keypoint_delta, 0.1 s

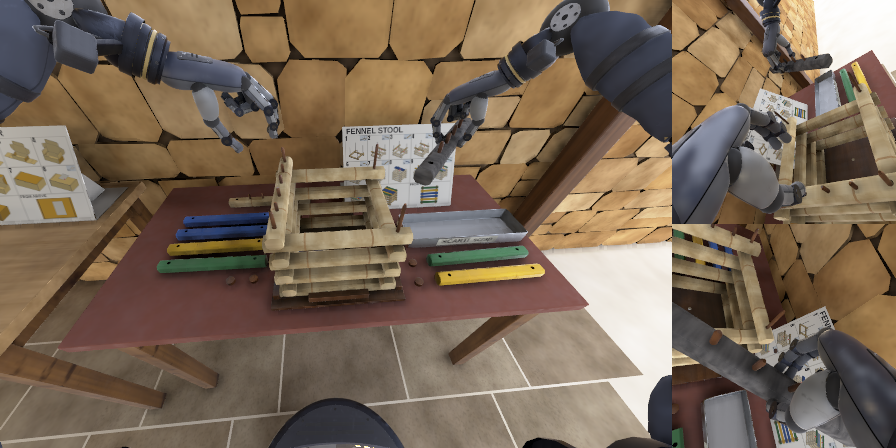R 259 223 496, 0 100 0, -81 0 58, 29, tips 15 24 124, 24 68 125, 7 68 125, -10 43 56, -22 41 51. L -141 165 375, 24 96 14, -89 27 -37, 48, tips 15 -16 124, 23 -79 125, 6 -79 125, -10 -40 66, -22 -39 59. Base. Head -1 45. Camera 568, 0 71 71, 100 0 0

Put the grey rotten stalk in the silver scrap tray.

R533499508484500505516500496t502522494i498489497m499488496r500500500l501500500 L444502507513499504501496507t500497500i500504500m500503500r500500500l500500500 B500500500
